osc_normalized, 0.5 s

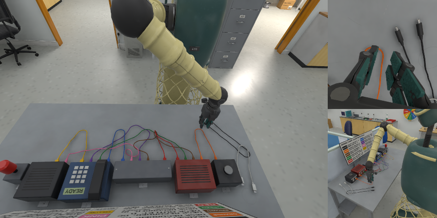R 546 63 893, 0 0 -100, 0 100 0, 27. Base. Camera 1024 -234 1593, -64 7 -77, 3 100 6

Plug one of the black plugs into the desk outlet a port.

[-0.114, 0.129, -0.018, -0.004, -0.001, 0.572, 0.51, 0.000, 0.000, 0.000]
